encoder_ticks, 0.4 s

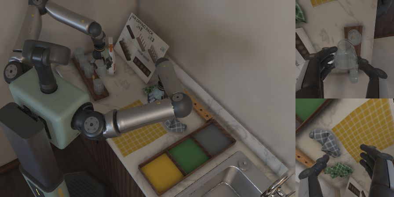R joints 124 50 -123 110 -76 19 17, 501 -288 1096, 0 3 -100, -64 77 3, 81, tips 0 -50 145, 23 47 147, 0 48 147, -23 48 147. L joints 127 24 -118 112 -71 20 139, 509 126 1134, 12 6 -99, -83 56 -6, 53, tips 0 36 145, 23 -27 147, 0 -34 146, -23 -25 146. Torso joints 815. Base. Camera -400 -730 2320, 56 32 -76, 57 -82 8
3460,2615,652,3300,1186,2265,2237,81,0,-50,145,23,47,147,0,48,147,-23,48,147,3496,2326,710,3319,1245,2275,3632,53,0,36,145,23,-27,147,0,-34,146,-23,-25,146,815,0,0,2048

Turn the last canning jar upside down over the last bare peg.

3479,2597,624,3309,1193,2263,2242,81,0,-50,145,23,48,147,0,48,147,-23,48,147,3505,2370,652,3346,1218,2253,3591,38,0,23,142,23,-19,145,0,-28,145,-23,-18,144,815,0,0,2048
